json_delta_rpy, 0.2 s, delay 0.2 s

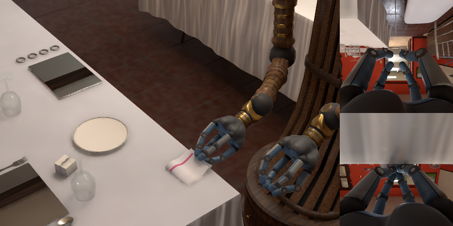R 663 11 790, 94 0 -34, 24 71 66, 6, tips 0 -13 181, 15 -1 181, -1 12 184, -14 2 181. L 653 313 883, 87 1 -50, -36 70 -61, 30, tips 0 25 179, 25 0 178, 0 -25 179, -25 0 178. Camera 1600 1093 2076, -47 -64 -61, -80 60 -1

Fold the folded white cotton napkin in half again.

{"right": {"position": {"x": 0.4, "y": -0.1, "z": 0.1}, "grip": 0.00, "thumb": {"thumb_x": 0.0, "thumb_y": 13.5, "thumb_z": -7.8}, "index": {"index_x": -16.3, "index_y": -0.3, "index_z": -11.8}, "middle": {"middle_x": 0.3, "middle_y": -21.6, "middle_z": -11.3}, "ring": {"ring_x": 18.4, "ring_y": -0.1, "ring_z": -11.5}}}
